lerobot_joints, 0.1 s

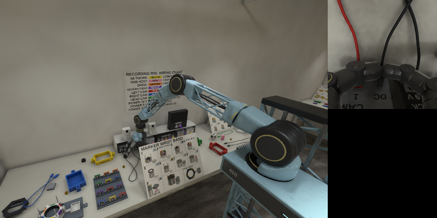R joints 81 75 12 67 -13 36 -70, 299 -798 824, 8 -4 -100, 100 3 8, 0, tips 0 -13 158, 30 100 174, 0 8 160, -30 98 175. Torso joints 692. Base. Camera 649 215 1636, -45 -80 -39, -88 47 5
{"j1.pos": 81.4, "j2.pos": 74.5, "j3.pos": 12.2, "j4.pos": 67.1, "j5.pos": -12.8, "j6.pos": 36.1, "j7.pos": -70.0, "grip.pos": 0, "thumb_x.pos": 0.0, "thumb_y.pos": -12.6, "thumb_z.pos": 158.2, "index_x.pos": 30.3, "index_y.pos": 99.5, "index_z.pos": 173.7, "middle_x.pos": 0.0, "middle_y.pos": 8.3, "middle_z.pos": 160.2, "ring_x.pos": -30.3, "ring_y.pos": 97.6, "ring_z.pos": 174.6, "t1.pos": 691.7, "forward.pos": 0.0, "left.pos": 0.0, "turn_left.pos": 0.0}

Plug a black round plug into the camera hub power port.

{"j1.pos": 80.4, "j2.pos": 74.5, "j3.pos": 11.1, "j4.pos": 67.0, "j5.pos": -13.4, "j6.pos": 34.9, "j7.pos": -69.0, "grip.pos": 0, "thumb_x.pos": 0.0, "thumb_y.pos": 0.4, "thumb_z.pos": 150.2, "index_x.pos": 30.3, "index_y.pos": 98.1, "index_z.pos": 174.4, "middle_x.pos": 0.0, "middle_y.pos": -10.6, "middle_z.pos": 147.2, "ring_x.pos": -30.3, "ring_y.pos": 97.8, "ring_z.pos": 174.4, "t1.pos": 691.5, "forward.pos": 0.1, "left.pos": 0.0, "turn_left.pos": 0.0}
